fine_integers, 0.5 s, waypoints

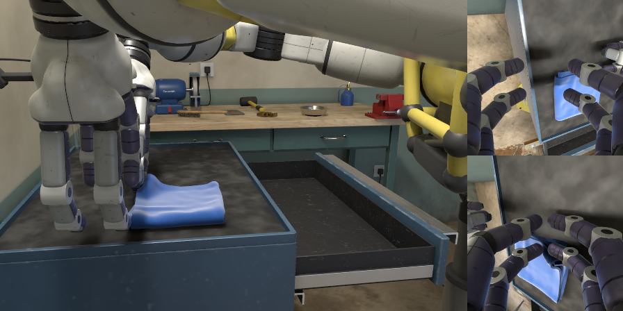R 729 238 1012, -12 57 -81, 27 -77 -58, 7, tips 29 -16 235, 29 17 235, -29 17 235, -29 -17 234. L 677 409 1041, 8 -32 -94, 22 -92 33, 73, tips 30 51 233, 29 -48 233, -29 -48 233, -29 48 233. Camera 404 945 1242, 16 -96 -24, -99 -16 0
72948,23810,101218,-24868,-3921,462,743,2906,-1629,23451,2948,1674,23453,-2948,1706,23514,-2948,-1662,23437,67696,40901,104071,27910,3259,601,7319,2979,5072,23343,2948,-4807,23331,-2948,-4805,23326,-2948,4802,23301

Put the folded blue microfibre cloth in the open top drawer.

73248,24024,100945,-24778,-4159,481,768,2902,-1624,23449,2948,1701,23424,-2948,1710,23510,-2948,-1687,23527,65694,37411,107384,28837,2539,366,5922,2979,4591,23383,2948,-4404,23422,-2948,-4429,23416,-2948,4483,23391
